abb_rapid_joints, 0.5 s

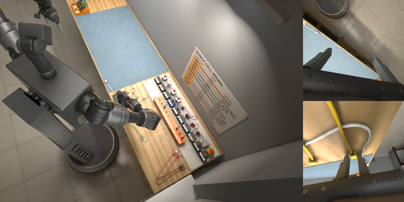R joints 41 35 -98 103 -7 -28 51, 401 -50 18, 31 62 -72, -90 45 0, 21. L joints -15 128 20 129 -67 29 146, 368 436 442, 0 0 -100, 0 100 0, 110. Torso joints 855. Base. Camera -103 -585 1360, 42 18 -89, 59 -80 11
T_ROB_R: MoveAbsJ [40.8,34.7,-97.6,102.6,-7.1,-27.5,51.1], vmax, fine, tool0;
T_ROB_R: g_MoveTo 20.9;
T_ROB_L: MoveAbsJ [-14.8,127.6,20.3,128.5,-66.7,28.6,146.4], vmax, fine, tool0;
T_ROB_L: g_MoveTo 110.0;
Set_torso [854.7];
Set_base [0.0,0.0,0.0];

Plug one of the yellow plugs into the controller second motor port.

T_ROB_R: MoveAbsJ [40.8,34.7,-97.7,102.6,-6.8,-27.5,51.0], vmax, fine, tool0;
T_ROB_R: g_MoveTo 0.0;
T_ROB_L: MoveAbsJ [-14.7,127.7,20.3,128.5,-66.7,28.7,146.3], vmax, fine, tool0;
Set_torso [853.8];
Set_base [0.1,-0.1,0.0];
